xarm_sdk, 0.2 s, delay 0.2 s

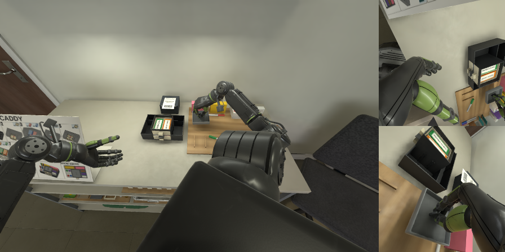R 319 -600 85, 8 -16 -98, 91 42 0, 0, tips 15 37 125, 25 52 126, 7 54 125, -10 42 57, -21 40 52. L 464 -177 178, -46 -85 -24, -27 -12 95, 96, tips 15 12 123, 21 -106 124, 4 -106 125, -13 -107 122, -28 -104 102. Base. Head -58 47. Camera 64 -71 620, 36 -58 -73, -85 -53 0
right.set_servo_cartesian([318.9, -600.3, 85.2, 180.0, 10.1, 115.1])
right.set_gripper_position(4)
right.move_thumb(14.6, 37.5, 124.6)
right.move_index(24.9, 51.6, 126.0)
right.move_middle(6.8, 54.2, 125.3)
right.move_ring(-10.3, 41.8, 56.8)
right.move_little(-21.4, 40.1, 52.1)
left.set_servo_cartesian([464.2, -177.2, 178.1, 104.2, -10.3, -31.2])
left.set_gripper_position(850)
left.move_thumb(15.0, 12.0, 123.1)
left.move_index(21.1, -105.7, 124.2)
left.move_middle(4.0, -106.2, 125.3)
left.move_ring(-12.5, -106.9, 121.5)
left.move_little(-28.2, -104.4, 102.2)
base.move(0.0, 0.0, 0.0)
head.move(-58.0, 47.0)

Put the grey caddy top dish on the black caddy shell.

right.set_servo_cartesian([327.3, -589.0, 108.3, 178.5, 13.8, 114.8])
right.set_gripper_position(3)
right.move_thumb(18.1, 60.6, 115.5)
right.move_index(20.6, 39.5, 121.1)
right.move_middle(5.5, 44.5, 120.2)
right.move_ring(-10.2, 42.7, 56.0)
right.move_little(-21.3, 40.9, 51.3)
left.set_servo_cartesian([464.2, -177.5, 178.1, 104.4, -10.3, -31.2])
left.move_index(21.1, -105.6, 124.2)
base.move(0.1, 0.0, 0.0)
